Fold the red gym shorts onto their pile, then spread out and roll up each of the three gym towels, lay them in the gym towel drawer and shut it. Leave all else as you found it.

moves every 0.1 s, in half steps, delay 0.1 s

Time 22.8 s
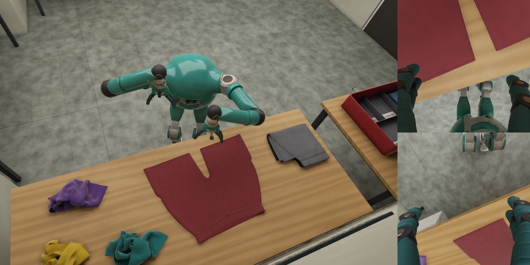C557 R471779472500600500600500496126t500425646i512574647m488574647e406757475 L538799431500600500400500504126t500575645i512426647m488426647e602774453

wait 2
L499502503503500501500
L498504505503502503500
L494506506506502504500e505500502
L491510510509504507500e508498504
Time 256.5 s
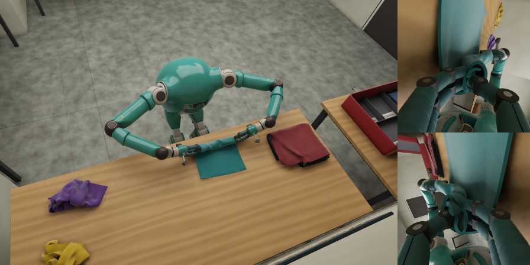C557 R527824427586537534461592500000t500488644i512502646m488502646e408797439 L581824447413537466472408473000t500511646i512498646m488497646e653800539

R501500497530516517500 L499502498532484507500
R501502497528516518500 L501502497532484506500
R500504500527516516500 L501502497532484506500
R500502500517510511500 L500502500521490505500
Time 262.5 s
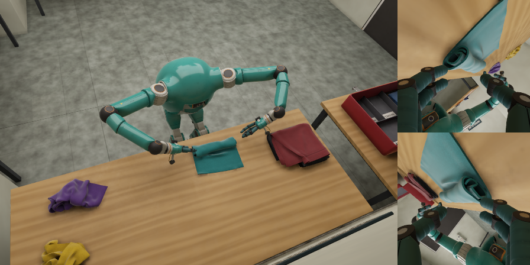C557 R513815422576557530435566538058t500462646i512536647m488536647e406772444 L594814451424557469480434428057t500538646i512464647m488464647e651774543

R500500500421440469500t500484499 L499500498420560467500t500514499i500486499
R502500499418438466500i500509499 L498500501418562468500
R500500500418438466500 L500502500418562466500t500502500e500500500
R500500500418438466500t500498500 L500500500418562466500
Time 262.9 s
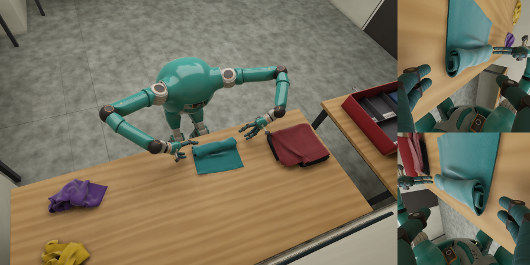C557 R513815422576557530451581469106t500439645i512561647m488561647e406772444 L594814452424557470443418489101t500560645i512442647m488442647e651775543

R500500500418438468500 L500500500418562468500
R500500500418438468500 L500502500418562466500
R500500500418438466500 L500500500418562466500
R500500500416438467500 L500500500418562466500
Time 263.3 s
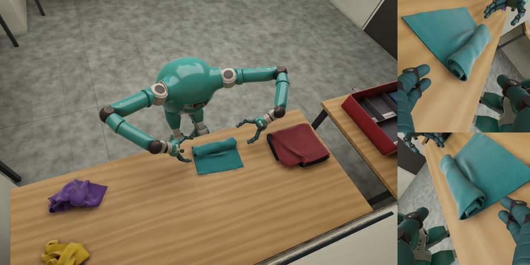C557 R513815422576558530497550413108t500437645i512562646m488562647e406773444 L594814452424557470438451561102t500560645i512441646m488441646e651775543

R500500500416438467500e500498500 L500500500416562467500e498498501
R500500500418438466500 L500500500416562469500
R500500500418438468500 L500498500418562468500
R500500500418438468500 L502500499418562466500
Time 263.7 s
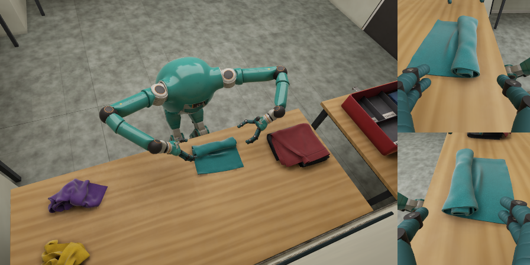C557 R513815421576557530545486412108t500436645i512562646m488562647e406774444 L594814452424557469472514595102t500560645i512441646m488441646e651775543

R500500500418438466500 L502500499418562466500
R500500500418438466500 L500500500418562466500
R500500500418438468500 L500500500418562466500
R500500500418438468500e503502497 L500500500418562466500
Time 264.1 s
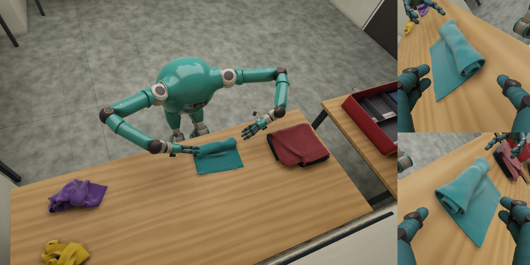C557 R513815421577557530564431465108t500436645i512562646m488562647e405775444 L594814452424557469523568569102t500560645i512441646m488441646e651777543

R500500500416438467500 L500500500418562466500
R500500500416438467500 L500500500418562466500
R500502500418438468500 L500500500418562468500e500500500
R500500500418438468500 L500500500418562468500
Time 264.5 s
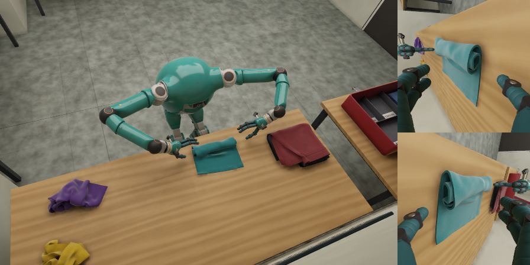C557 R514814422577557530543420541108t500436645i512562646m488562647e405776444 L594814452424557469560580500102t500560645i512441646m488441646e652779543

R499500498418438468500e500500500 L500500500418562466500
R500500500421440469500 L498502501420558467500
R505508502441456477500 L493508498441544477500
R508518505465474485500 L488518496465528485500
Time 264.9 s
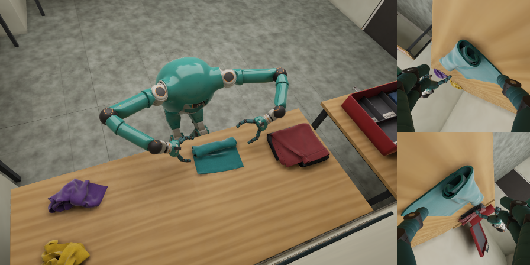C557 R514814422576557530496458590108t500436645i512562646m488562647e405777444 L594814452424557469559542431102t500560645i512441646m488441646e652779543

R511522507474480488500 L485522495475520490500
R511522507475480490500 L485520495475518490500
R511522507475482490500 L483522495475518490500
R511522507475482490500 L483522495475518490500
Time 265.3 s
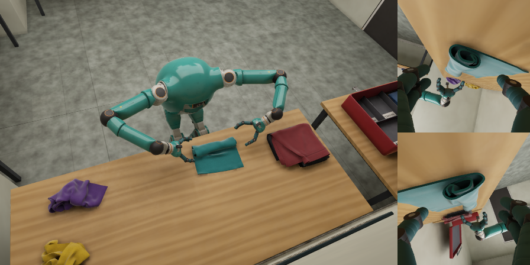C557 R516819423576557531476481595108t500436645i512562646m488562647e406779443 L592818451424557470548518414102t500560645i512441646m488441646e652782541

R511522507476482492500 L483522495476518492500
R513520506478484491500 L485522495478516491500e500508489
R515518507485490495500 L483518493485510495500e500506487
R515516507493496498500 L481512494492504496500
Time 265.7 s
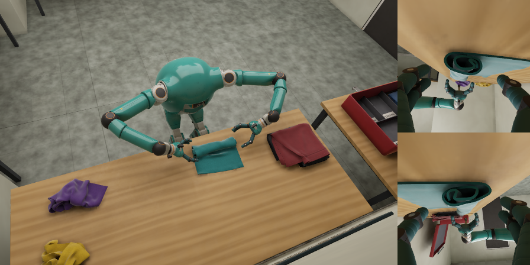C557 R518823425576557531462501593108t500436645i512562646m488562647e407781441 L588823449423557470536499407102t500560645i512441646m488441646e652785539

R518514508 L481512494497502499500
R518512508499498498500 L480512492
R517512507 L482512492
R518512508 L480512492499502498500
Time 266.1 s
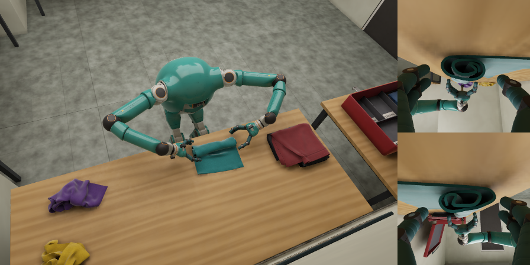C557 R522826426576557531460504592108t500436645i512562646m488562647e409784439 L584826448424557469534495406102t500560645i512441646m488441646e652787536

R518512508498500501500 L481512494497502499500
R517512507 L483512493
R510508505497498499500 L490508495
hold
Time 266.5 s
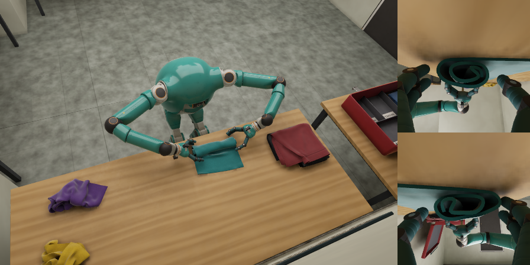C557 R526829428576557531459505591108t500436645i512562646m488562647e412786436 L580829446423557470533494406102t500560645i512441646m488441646e652789533

hold
R500498500
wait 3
L503502501
hold
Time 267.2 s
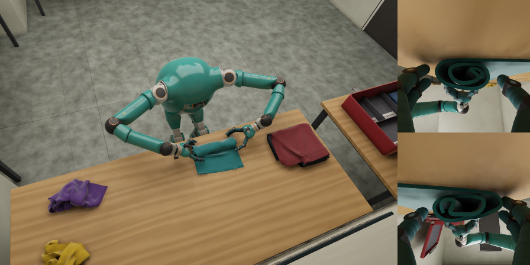C557 R526829428576557531459506591108t500436645i512562646m488562647e412786436 L579829446423557470533494406102t500560645i512441646m488441646e652790533

hold
hold
Rt500510500i500491500m500492500 L500500500499500498500t500490500i500509500m500509500
Rt500513500i500488500m500489500 Lt500486500i500512500m500513500
Rt500512500i500488500m500489500 L500498500i500512500m500513500
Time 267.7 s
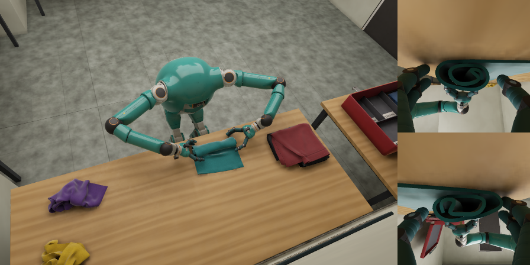C557 R526829428576557531459506591106t500438645i512561646m488561647e412786436 L580829446424557469533494406099t500559645i512443646m488442646e652790533

R501500502t500507500i500488500m500489500 Li500512500m500513500
R501498502i500488500m500489500 Lt500497500i500512500m500512500
Rt500503500i500488500m500489500 Lt500497500i500512500m500512500
Rt500506500i500488500m500489500 Lt500494500i500512500m500512500
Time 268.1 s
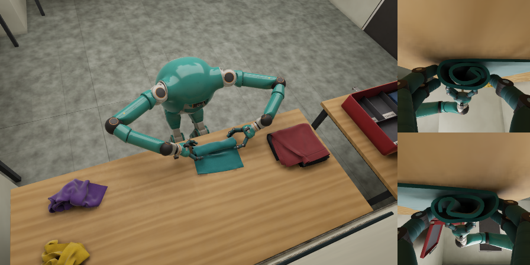C557 R526829428576557531459506591079t500450645i512546646m488547647e412786436 L580829446424557469533494406071t500547645i512458646m488458646e652789533

Rt500508500i500488500m500488500 L497500499t500492500i500512500m500512500
Rt500509500i500488500m500488500 Lt500489500i500512500m500512500
R498498501t500509500i500488500m500488500 L500498500t500488500i500512500m500512500
Rt500512500i500488500m500487500 Lt500488500i500505500m500505500
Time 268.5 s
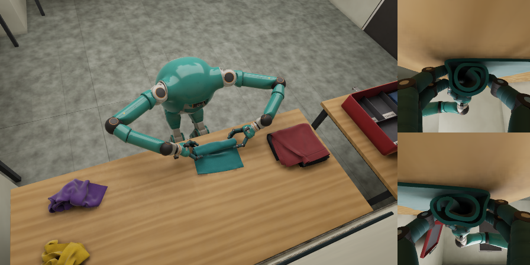C557 R526829428576557531459506591058t500457645i512532647m488534647e412786436 L579829446424557469533494406050t500539645i512471647m488472646e652789533

Rt500512500i500494500m500489500 Lt500488500i500505500m500505500
R500500500t500512500i500495500m500494500 Li500501500m500501500
Rt500512500i500496500m500496500 Lt500490497i500510497m500510497
Rt500505499i500494499m500495499 Lt500480492i500520494m500519494
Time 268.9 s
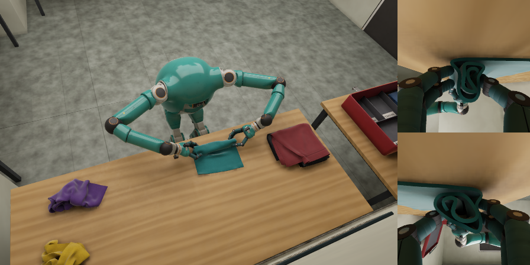C557 R526829429576557531459506591035t500470646i512523647m488521647e412786437 L579829446424557469533494406030t500525646i512478647m488479647e652789533

Rt500515494i500485495m500484495 Lt500474487i500526490m500525490
Rt500525489i500477491m500476491 Lt500478490i500521492m500520492
Ri500479492 Lt500484494i500514495m500514495
Rt500516494i500485495m500486495 Lt500488496i500511497m500511497
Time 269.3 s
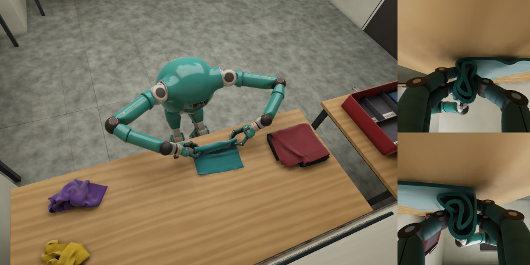C557 R526829429576557531459506591011t500483642i512512644m488510644e412786437 L579828446424557469533494406009t500516642i512489644m488490644e652789533

Rt500510497i500491498m500491497 Lt500493498i500507498m500507498
Rt500505499i500494499m500494499 Lt500496499i500505499m500505499
Rt500504499i500495499m500496499 Lt500497499i500504499m500504499
Rt500502500i500497500m500497500 Lt500499500i500502500m500502500
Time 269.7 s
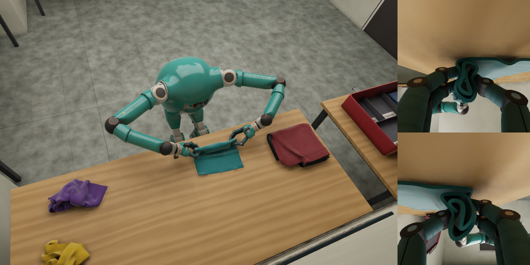C557 R526829429576557531459506591010t500483643i512511645m488509645e412786437 L579828446424557469533494406012t500518644i512489645m488489645e652789533

Rt500501500i500498500m500498500 Lt500499500i500502500m500502500
R500498500504504501500t500500501i500499500m500499500 L500498500503498503500t500500501i500501500m500501500
R500490500517514500500t500500501 L500490500512494510500t500500501i500501500
R497484499525522499500t500499500i500499500m500499500e491486512 L502484499519492517500i500501500m500501500
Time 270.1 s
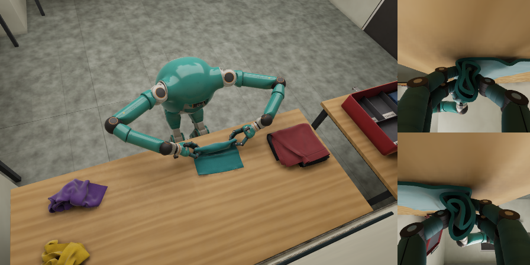C557 R526828429577556530461503592013t500481645i512512646m488510646e411786437 L580828446423557470534496406016t500521645i512488646m488488646e652789533

R496482499530524500500 L502482499522490520500t500499500
R497484499530522500500m500499500 L502484499522488520500
R499490498530518502500t500501500 L501488497524488519500m500501500
R501496497529516504500 L503494497527486516500i500501500
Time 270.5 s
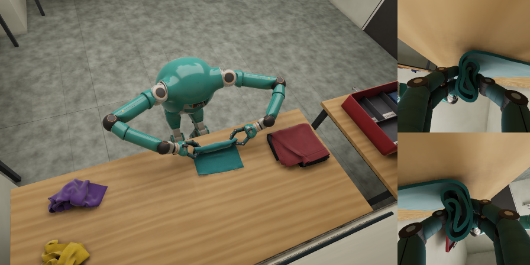C557 R526824428582550528477482596015t500479645i512512646m488510646e409783439 L580825446418550472541517410017t500521646i512487646m488488647e652790533

R501498496529516504500m500499500 L502498495526486514500t500499500
R501498496529514504500t500501500 L501498496526486514500
R501498496529514504500 L501498496526486514500
R501498496529514504500 L501498496526486514500
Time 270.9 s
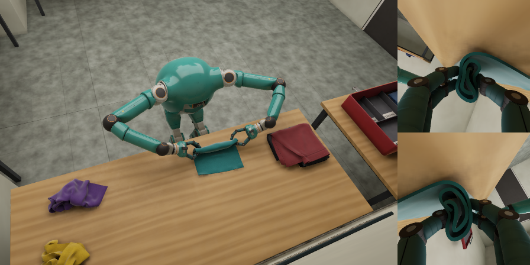C557 R526824427583546530489461591015t500479645i512512646m488511647e409784439 L580824445416547473547539421017t500522646i512487646m488487647e652791532

R501498496529514504500 L501498497526486514500
R501498496529514504500 L501498497526486514500
R501498496529516504500 L502498495526484514500
R501498496530516506500 L502498495526484514500
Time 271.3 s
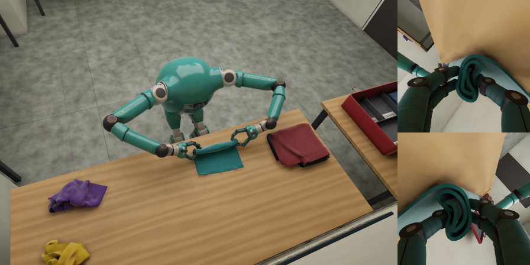C557 R526823426585542530500441581015t500479646i512511646m488511647e409784439 L580823445414543473550558436017t500522646i512487646m488487647e652791532

R501498497530514506500e496508501 L503498497526486514500e500514500
R503498497529514504500 L503498497526486514500
R501498496529514504500e496514499 L501500497527486516500e501520502
R501498496529514504500 L501498496526486514500
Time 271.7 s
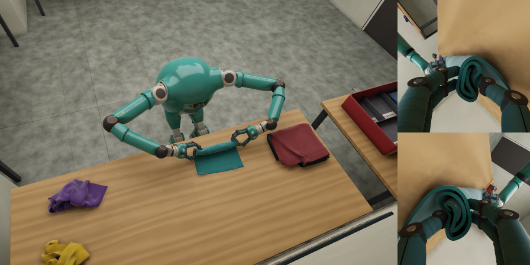C557 R527823425587539530511425565015t500479646i512511646m488511647e409786439 L581823444413540471549575455017t500522646i512488646m488487647e652793532

R502498495532514507500e498520501 L502500493528486513500e499518498
R502498493533514509500 L503498490530486513500e498520494
R499500492533514509500e500522500 L502500493533488514500e498522494
R502498493533514509500e498526501 L502500493532488512500
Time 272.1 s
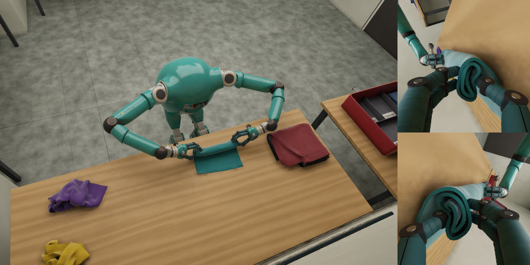C557 R527822424588537530522413544015t500479646i512511646m488511647e408789439 L581823442412537471544587478017t500522646i512488646m488487647e652797531

R502500493533514509500e501526497 L504500492532488512500e497516491
R502500493533512509500e503522497 L503500490532488512500
R504500492533512509500e503524497 L503502490534488513500e497524492
R503498490533514509500e502524499 L503496490532488512500e497518491
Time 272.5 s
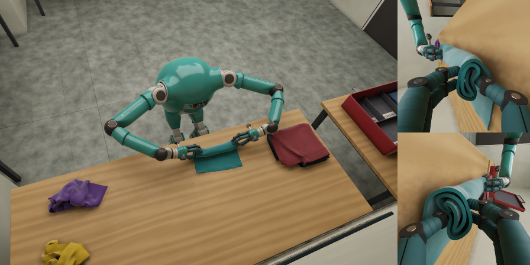C557 R527822422588535530531407518015t500479646i512511646m488511647e409794439 L581823441411536472536593504017t500522646i512488646m488487647e651800529

R501500491533514509500e502524499 L502500493532488512500e496520495
R502500493533514509500e504522499 L502500493532488512500
R502500493533514509500e502524499 L501500491532486512500e496514495
R502500493533512509500e503526501 L501500491532486512500e498512494
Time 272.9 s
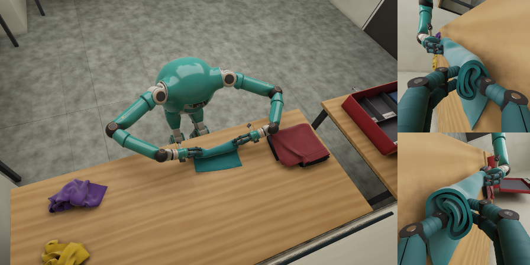C557 R528822421589534530538408491015t500479646i512511646m488511647e409799438 L582822439410535472526592530017t500522646i512488646m488487647e651804528

R502500493532512507500e504524501 L504500492532488512500e498510494
R502500493533514509500 L504498492532488512500
R502500493533514509500 L502498493532488512500e497508492
R502498493533514509500e504508499 L502500493532488512500
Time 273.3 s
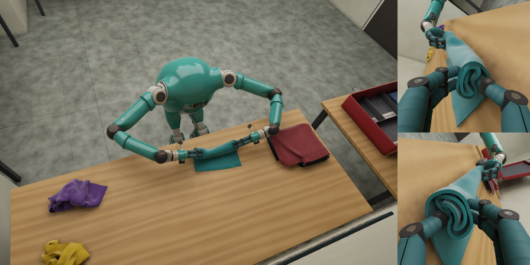C557 R528822419590533529542416465015t500479646i512511646m488511647e410803438 L582822437410534472515583553017t500522646i512488646m488487647e650806526

R502500493533514509500 L504500492533488514500e496512495
R502500493533512509500e502508499 L503498490532488512500
R501500491533512509500e504512499 L502500493532488512500
R502500493533514509500e502510499 L504500492532486512500e497508497
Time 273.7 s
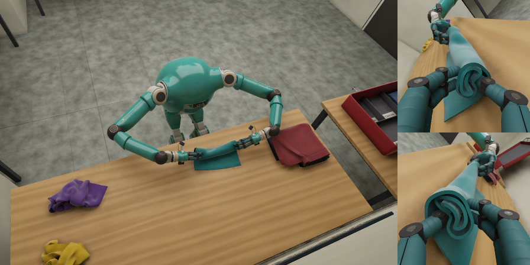C557 R529822417590532529543431441015t500479646i512511646m488511647e410805438 L582822435409532472502568573017t500522646i512488646m488487647e649808525

R502500493531512510500 L503500490531488510500
R502500493531512510500m500499499 L501502491531490510500
R503500490533512509500 L503500490531490510500
R503500490531512510500e507506495 L503500490531488510500
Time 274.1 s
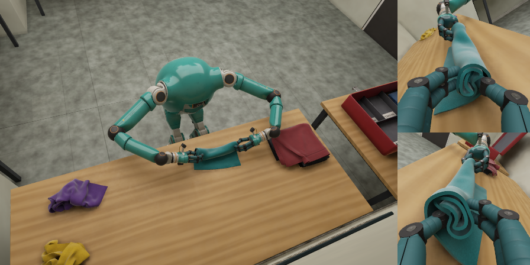C557 R529822416591531528540451423015t500479646i512511646m488511647e411805438 L583822434409532472490549587017t500522646i512488646m488487647e649808523

R504500492531510510500 L503500490531488510500e497504491
R502500493531510508500 L503500490531490510500e495512491
R501500491531512508500e502504499 L503502490531490510500
R501502491531512510500e504510499 L503500490531490508500
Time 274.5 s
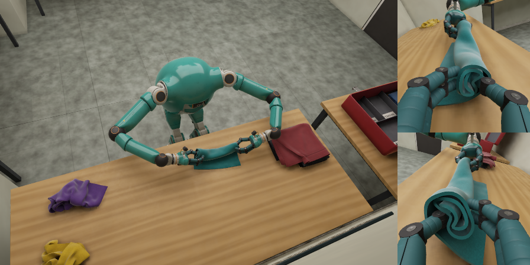C557 R530822414591531528536474411016t500479646i512511646m488511647e412806437 L584822431409531472480526594017t500522646i512488646m488487647e648809521

R501500491531512510500 L501500491531490508500
R504498492531512510500 L503500490531490510500e497504491
R504500492531510510500 L503500490531490510500e495510491
R503502490531510510500e507502495 L503502490531488510500
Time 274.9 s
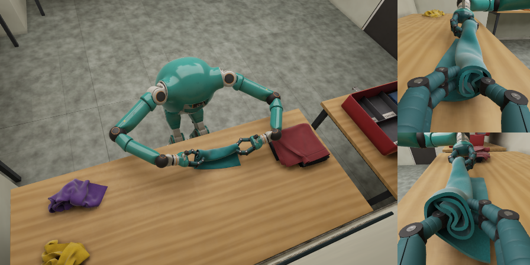C557 R530823412591531527529499404016t500479646i512511646m488511647e413806436 L584822429409532473472501596017t500522646i512488646m488487647e648809519

R501502491531512510500e506508498 L503500490531488510500
R502502493531512510500 L503500490531490510500
R502500493531512508500 L503500490531490508500e496504489
R503500490531512510500 L503500490531490508500e495510491
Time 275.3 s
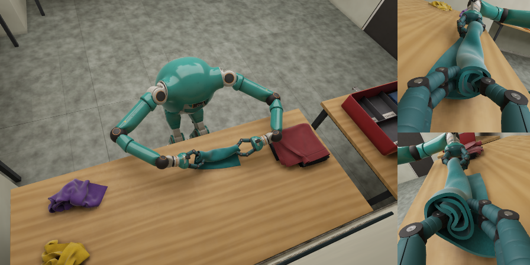C557 R531823410591531527520523405016t500479646i512511646m488511647e414806435 L585822427409532473465477591017t500522646i512488646m488487647e647808517

R503500490531510510500e507502495 L502500493531490510500
R503498490531510510500e506510498 L503500490531488510500
R502502493531512510500e507502495 L503502490531488510500
R502500493526510508500 L504500492526492508500e497500491
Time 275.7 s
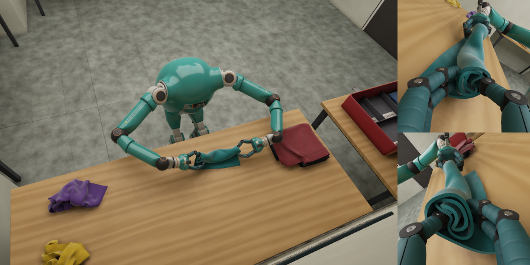C557 R531823408591531527510546412015t500479646i512511646m488511647e416807435 L585822425409532473460454579017t500522646i512488646m488487647e646809515

L501500496514496503500
L499500498
R500498500500500500500
hold
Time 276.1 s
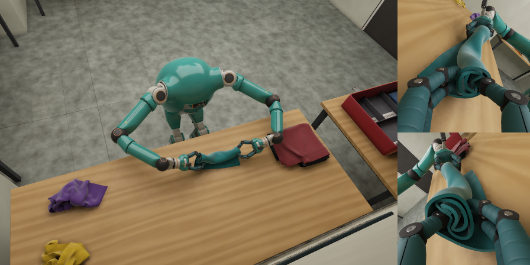C557 R531823408591531527506554416015t500479646i512511646m488511647e416806434 L585822424409532473459446573017t500522646i512488646m488487647e646809514

hold
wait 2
R501502497515506505500 L501500497514494503500
R502502493527512511500e502502499 L504500492528490507500
R503500490533514514500 L505500490535488509500
